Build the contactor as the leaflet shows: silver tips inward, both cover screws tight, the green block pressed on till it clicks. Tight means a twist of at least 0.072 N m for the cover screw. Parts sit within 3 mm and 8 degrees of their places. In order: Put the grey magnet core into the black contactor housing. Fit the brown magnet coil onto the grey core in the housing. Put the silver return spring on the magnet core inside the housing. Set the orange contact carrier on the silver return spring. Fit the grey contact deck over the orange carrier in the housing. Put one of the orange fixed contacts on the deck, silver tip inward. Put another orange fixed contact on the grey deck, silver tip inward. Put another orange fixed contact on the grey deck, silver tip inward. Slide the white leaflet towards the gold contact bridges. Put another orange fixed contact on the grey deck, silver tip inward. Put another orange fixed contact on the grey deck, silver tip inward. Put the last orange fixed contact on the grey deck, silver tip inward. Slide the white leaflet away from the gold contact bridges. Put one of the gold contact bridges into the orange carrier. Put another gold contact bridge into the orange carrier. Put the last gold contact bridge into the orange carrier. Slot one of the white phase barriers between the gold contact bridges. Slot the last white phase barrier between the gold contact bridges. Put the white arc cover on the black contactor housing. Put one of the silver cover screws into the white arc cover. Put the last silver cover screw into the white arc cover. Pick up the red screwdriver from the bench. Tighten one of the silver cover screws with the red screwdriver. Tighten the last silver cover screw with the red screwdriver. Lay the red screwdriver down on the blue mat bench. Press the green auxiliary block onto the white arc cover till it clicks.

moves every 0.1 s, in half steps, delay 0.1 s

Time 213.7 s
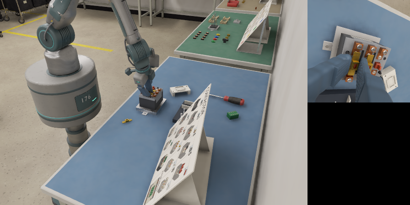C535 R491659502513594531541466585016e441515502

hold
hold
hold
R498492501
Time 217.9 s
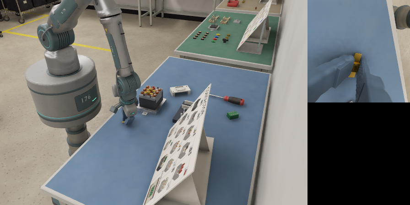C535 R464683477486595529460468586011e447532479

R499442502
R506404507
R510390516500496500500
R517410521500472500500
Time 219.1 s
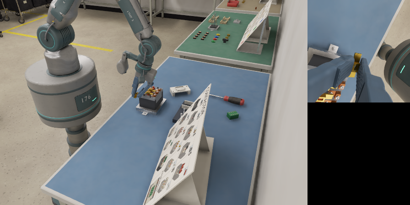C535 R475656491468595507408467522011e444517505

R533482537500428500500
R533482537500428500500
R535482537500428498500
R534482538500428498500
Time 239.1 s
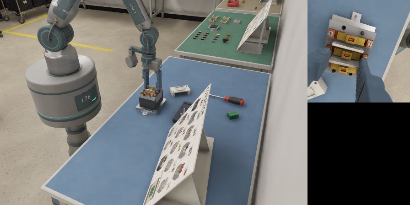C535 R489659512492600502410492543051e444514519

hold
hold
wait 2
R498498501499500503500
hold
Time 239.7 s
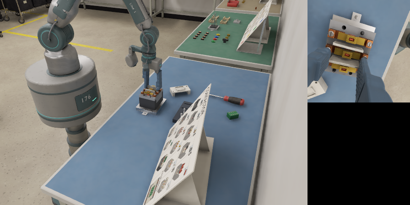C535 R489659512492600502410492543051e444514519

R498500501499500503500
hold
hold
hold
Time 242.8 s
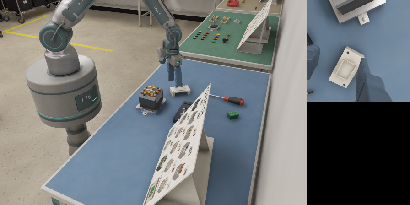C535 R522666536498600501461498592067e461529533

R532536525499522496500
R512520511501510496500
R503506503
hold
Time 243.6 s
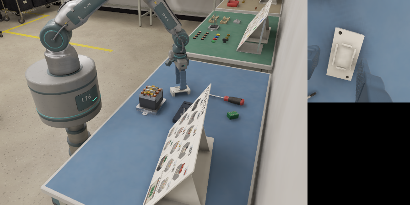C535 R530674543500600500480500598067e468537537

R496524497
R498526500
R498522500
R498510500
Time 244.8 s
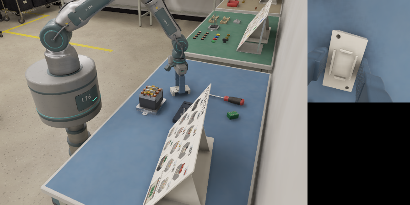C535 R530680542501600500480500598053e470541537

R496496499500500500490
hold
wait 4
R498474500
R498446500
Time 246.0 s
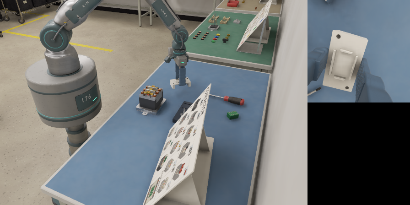C535 R530668542501600500480500598053e464531536

R439430453500466502500
R416466436499448502500
R403488425499440502500
R399494422499440502500
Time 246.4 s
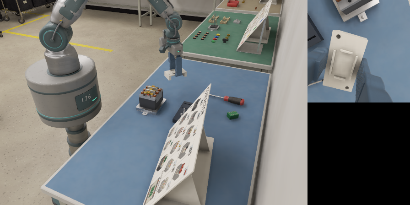C535 R522651536501600501463500593053e451519531

R398494422498440503500
R400496424498440503500
R405500426499442501500
R414508436500446503500
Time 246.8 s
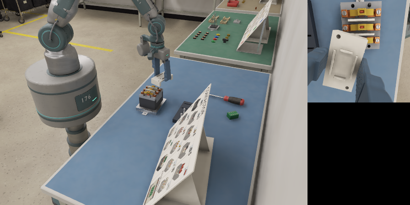C535 R502650520500600502427499569053e440511524

R443522456499464503500
R471532477
R489526492
hold
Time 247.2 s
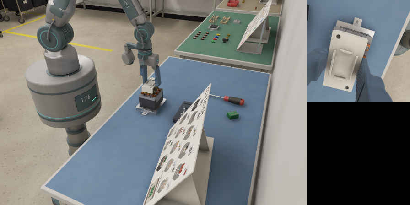C535 R487654509498600502410498543053e438510518

hold
R498496501499500498500
hold
hold
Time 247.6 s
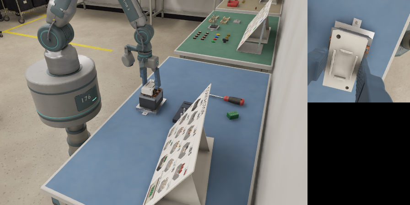C535 R487656509498600502410498543053e439510518

R498498501
R498502501498500501500
R498506501
R498508501
R498508501499500498500
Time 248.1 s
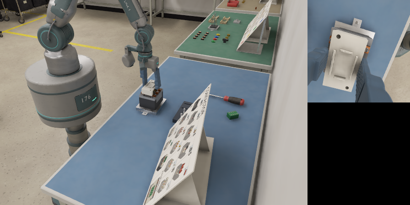C535 R487657509498600501410498543053e440511519

R497508499
R498508501
R498496501
hold
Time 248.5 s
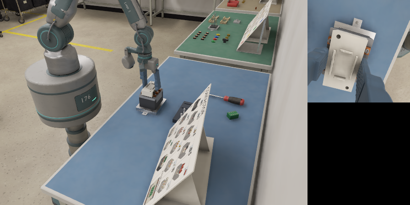C535 R487658509499600500410499543053e441512518

hold
hold
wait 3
R499500503499500498500
hold
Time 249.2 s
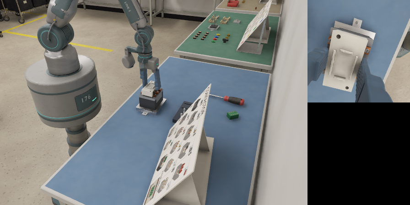C535 R487658509498600500410499543053e440511519

hold
hold
R499500503
hold
R496500502
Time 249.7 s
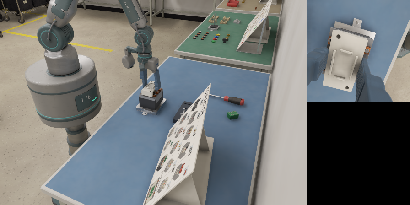C535 R487658509499600499410499544053e440511519

hold
hold
R499500503
R499504503
R499506503
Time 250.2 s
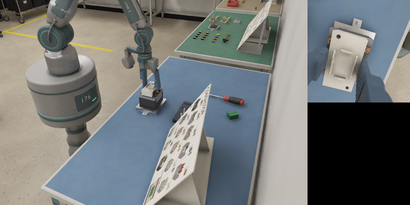C535 R487658509499600499410499543053e441511519

R499508503
R498496501500500500500
hold
hold
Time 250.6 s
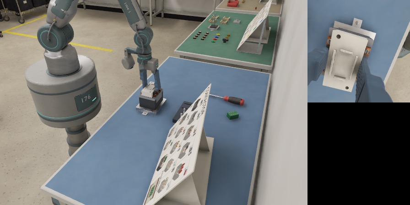C535 R487659509499600500410500543053e441512519

hold
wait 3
R499502503502500499500
R499506503
R499506503
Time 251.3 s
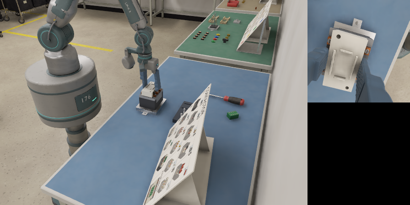C535 R487659509499600499410499543053e441512519

hold
R498498501
hold
R499498503
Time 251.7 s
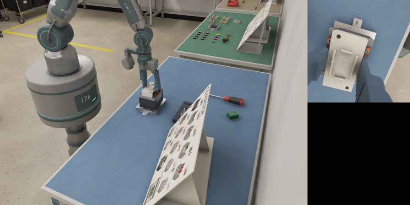C535 R487659509500600500410500543053e441512518

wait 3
R497500504
hold
R496502502
hold
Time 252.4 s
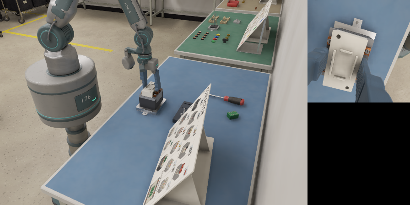C535 R487659509499600499410500543053e441512519

hold
hold
R496506502
R495508504
hold
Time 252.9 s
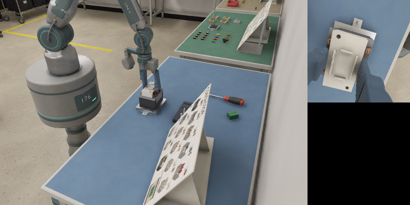C535 R487659509500600500410500543053e441512518

hold
hold
R495504504
R493504503
R493502503
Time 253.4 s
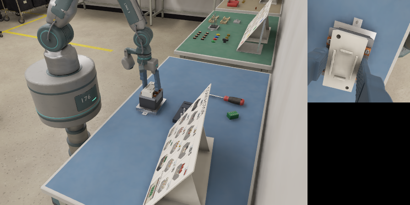C535 R487659509500600500410500544053e441512518

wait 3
R495506504
R495508504
hold
hold
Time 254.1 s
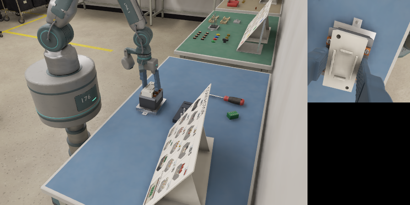C535 R487659509500600500410500544053e441512518

R496506506
R496504506
R497504508
R497502508
hold
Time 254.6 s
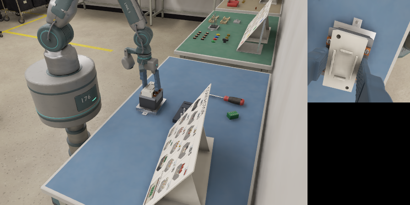C535 R487659509500600500410500544053e441512519

hold
R496504506
R498506505
R497510504
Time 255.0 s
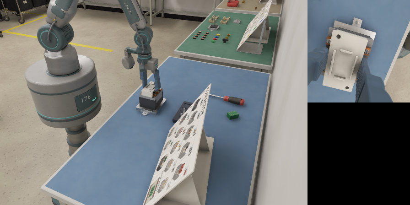C535 R487659509500600499410500543053e441512519

hold
hold
hold
R495504504498500501515
R495500503498500501507
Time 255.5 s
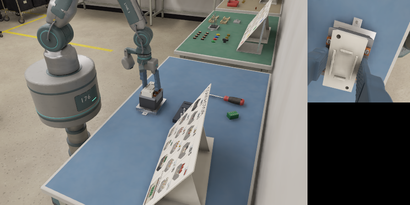C535 R487659509500600500410500543053e441512518

hold
R496496502
hold
hold
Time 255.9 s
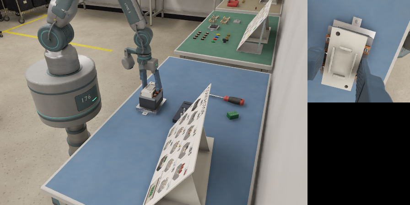C535 R487659510499600500410500543060e441512519

hold
R497498499
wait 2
R496494500
R496490500
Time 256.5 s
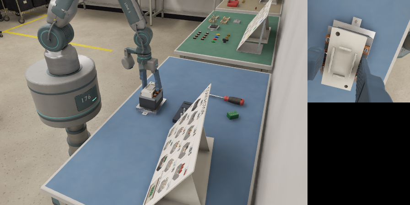C535 R487659510499600499410500543060e441512519

R496482500
R497474499
R498464501
R499454498500502500500
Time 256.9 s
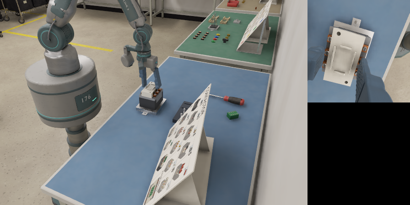C535 R486655510500600499410500543060e438510519

R509446491500510500500
R522446481500520500460
R541470466499542498460
R556500452498562497460
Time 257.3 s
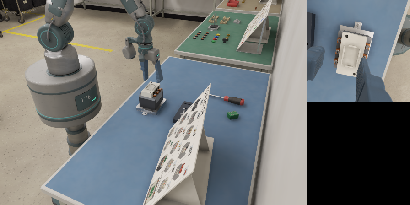C535 R488646508500600499413500549060e432506520

R564520444498572497460
R569524442499574496477
R568524443497572495500
R566524443495572497500
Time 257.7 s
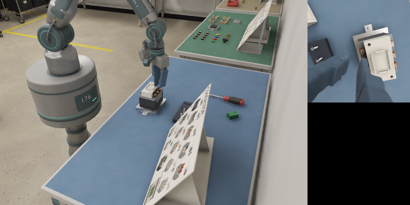C535 R501649497500600498445502583018e441512515

R566522443495572497500
R566522442495574496500
R567524442495574497500
R566526444496572498500
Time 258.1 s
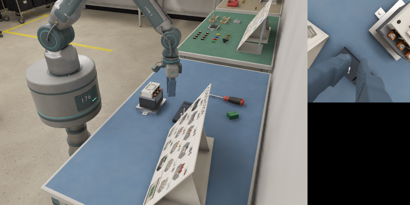C535 R515654486500600495493505600016e452522509

R559536450496564498500
R545548459496552499500
R526554475497530499500
R510552492499512498500
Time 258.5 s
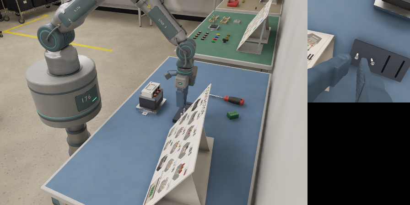C535 R528663475496600493541509591016e462534504

R500532500
hold
hold
hold
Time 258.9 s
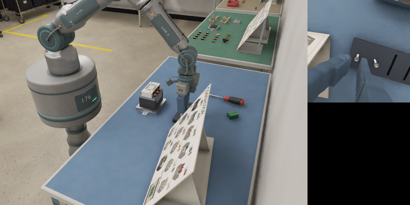C535 R529669474496600492543508590016e466540502

hold
R497512499
R496524497
R496534495
R496530495
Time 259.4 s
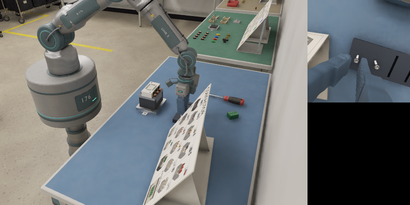C535 R529672474496600492543508590016e466541502

R496522497
R497512499
R497508499
R497506499
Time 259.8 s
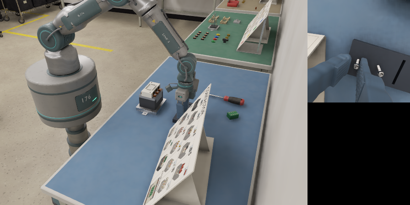C535 R529677473496600493543508590016e468544501

R497504499
R497500499
R497500499500500500484
hold
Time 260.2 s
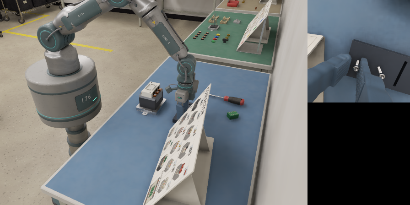C535 R529678473496600492543508590016e469545500

hold
hold
hold
hold
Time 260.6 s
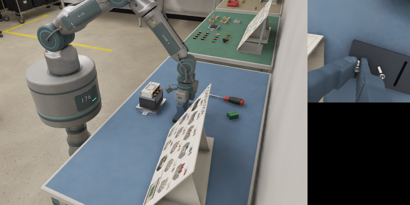C535 R529678473496600493543508590005e469545500

R497488499
R497474499
R498454501
R494444505
R482436522
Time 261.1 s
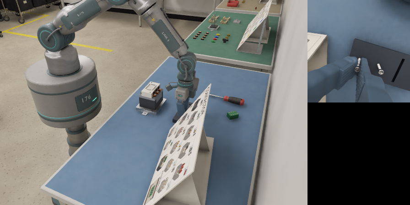C535 R529675473496600492543508590004e467542501

R465434543498500501500
R447434570
R432438590
R425442598
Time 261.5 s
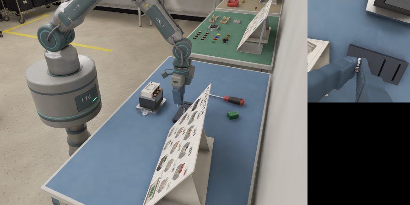C535 R523661481497600491543509590004e460530507

R423442599499500503500
R424442598
R425444599
R426458597502500504500
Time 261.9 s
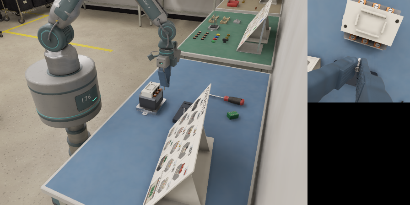C535 R508650501497599490543511590004e446516519

R433478587
R456512556
R480536523
R495532503
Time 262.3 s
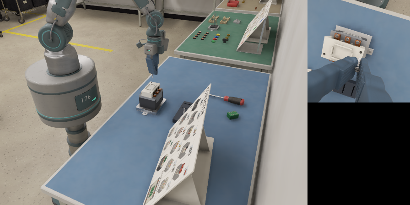C535 R496645518496599489542512590004e437509527

R497512499
hold
hold
hold
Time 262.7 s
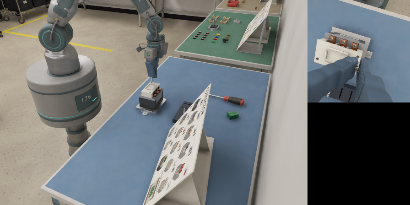C535 R495650518495599490542511590004e440510527

R496500497
R494502496499502498500
R493504494
R494506496
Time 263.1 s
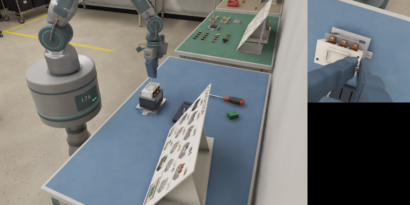C535 R495650518495599490543511590004e440511527

R496508497
R497508499
R497508499
R497508499
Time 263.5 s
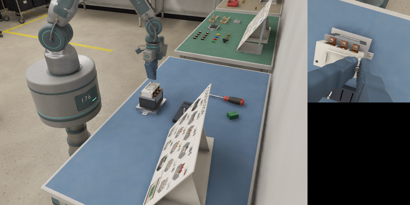C535 R495652517496599490543511589004e441511527

R497510499
R497510499
R497508499
R497508499
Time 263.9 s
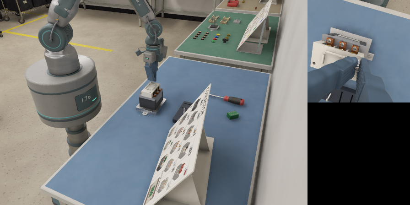C535 R495654517495599490543511589004e443512527

R497506499
hold
hold
R499500503499500498514
